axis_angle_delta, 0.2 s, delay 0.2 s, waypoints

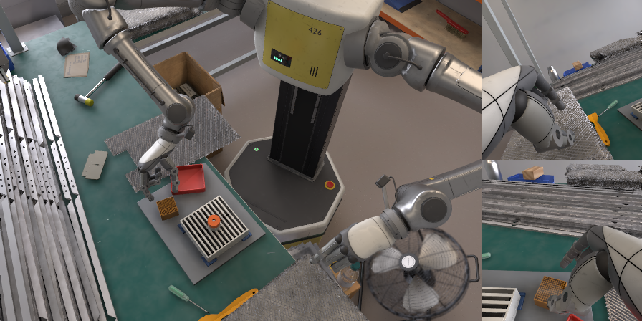R 597 -146 85, 32 44 -84, 80 -60 -1, 32, tips 13 17 134, 16 84 135, 7 47 80, -11 44 71. L 598 305 219, 32 -41 -85, -82 33 -47, 22, tips 14 -24 134, 17 -78 136, 7 -47 80, -11 -43 71. Base. Camera 977 303 1026, -51 -28 -82, -51 86 2

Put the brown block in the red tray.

right position: 1.0 1.2 -3.0; gripper: 3.8; thumb: -0.1 -0.4 0.0; index: 0.0 0.4 0.0; middle: 0.0 0.0 -0.2; ring: 0.0 0.0 -0.1
left position: 0.0 0.0 0.0; gripper: 2.3; thumb: 0.0 0.0 0.0; index: 0.0 0.0 0.0; middle: 0.0 0.0 -0.1; ring: 0.0 0.0 -0.1
base: 0.1 0.0 0.0
